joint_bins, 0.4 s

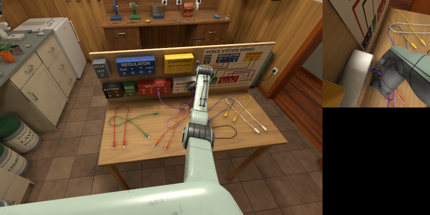R joints -70 54 51 -1 -84 84, 323 767 98, -46 44 -77, 86 0 -52, 0, tips 24 43 128, 24 68 130, 8 54 76, -13 51 68. Torso joints 624. Base. Head 83 48. Camera 40 79 742, 8 66 -74, 99 -12 0

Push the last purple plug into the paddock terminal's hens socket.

128 129 126 128 129 128 24 127 121 129 128 137 128 128 127 132 128 127 132 128 128 128 128 128 128
